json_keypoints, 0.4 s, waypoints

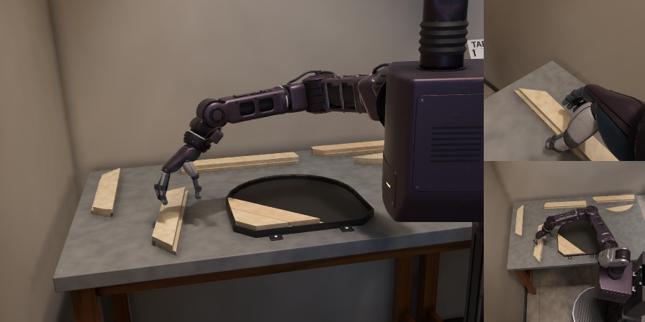R 528 -273 80, -9 16 -98, 95 32 -3, 62, tips 13 2 105, 18 76 106, 3 77 106, -11 77 102, -23 75 92. Base. Camera 253 804 527, 12 -94 -32, -99 -11 -5
{"arm": {"points": [538.5, -292.2, 197.7, 489.3, -285.7, 81.0, 566.7, -259.8, 78.4], "thumb": [12.8, 2.4, 104.6], "index": [17.9, 76.4, 105.6], "middle": [3.2, 77.0, 105.7], "ring": [-10.7, 76.9, 102.0], "little": [-22.7, 75.2, 91.6]}, "base": [0.0, 0.0, 0.000]}

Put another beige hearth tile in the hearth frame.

{"arm": {"points": [569.6, -323.1, 230.0, 528.3, -322.3, 110.0, 609.7, -311.6, 110.2], "thumb": [12.8, 2.1, 104.5], "index": [17.9, 76.6, 105.6], "middle": [3.3, 77.2, 105.7], "ring": [-10.7, 76.7, 102.0], "little": [-23.4, 78.1, 90.4]}}
